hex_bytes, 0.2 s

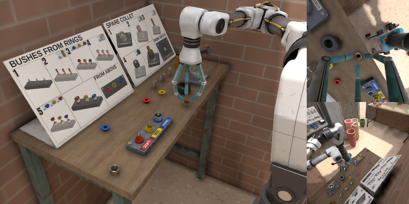R 132 526 865, 0 100 0, -3 -1 -100, 39, tips 0 -26 200, 22 13 200, -22 13 199. Base. Camera 573, 0 54 84, 100 0 0

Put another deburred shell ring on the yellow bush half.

8068048B1800800800C72800800800800800800800800800800800800
